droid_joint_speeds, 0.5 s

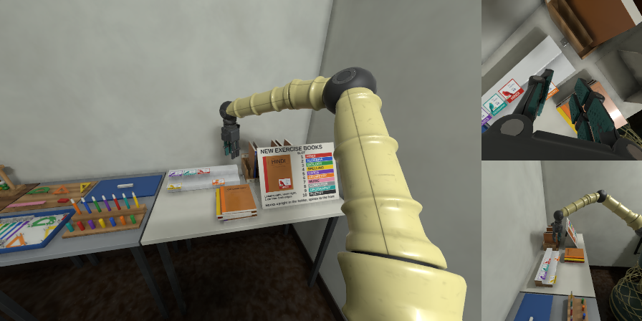R joints 134 36 32 79 -57 -69 96, 881 -406 210, 11 -9 -99, -96 -27 -8, 39. Torso joints 491. Base. Head -29 28. Camera 131 -45 607, 77 -43 -47, -48 -88 0

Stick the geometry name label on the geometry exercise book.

[0.13, -0.26, -0.35, 0.60, -0.38, 0.88, 1.77, 0.65, 0.000, 0.000, 0.000, 0.000, 0.00, 0.00]
